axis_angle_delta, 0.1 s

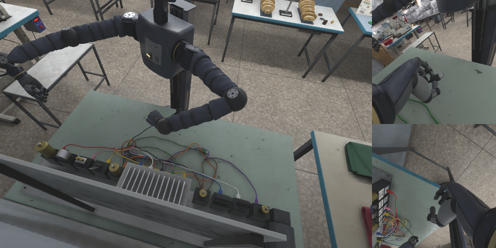R 657 -242 154, -24 91 -34, 9 -33 -94, 10, tips 18 29 107, 18 65 108, 6 43 74, -10 41 66, -22 40 59. L 318 224 57, -27 -15 -95, 10 98 -18, 5, tips 18 -32 106, 18 -60 108, 7 -46 62, -10 -43 56, -22 -42 50. Base. Camera 684 677 862, -46 -34 -82, -65 76 5

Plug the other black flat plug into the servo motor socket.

right position: 0.0 0.0 -0.1; thumb: 0.0 0.0 -0.1; index: 0.0 0.1 0.0; middle: 0.0 0.0 0.0; ring: 0.0 0.0 0.0; little: 0.0 0.0 0.0
left position: -0.3 0.5 0.1; rotation: 0.00 0.01 -1.00 1.5; gripper: 0.0; thumb: 0.1 -0.7 -0.3; index: 0.2 1.0 -0.6; middle: 0.0 0.0 0.0; ring: 0.0 0.0 -0.1; little: 0.1 0.0 0.0
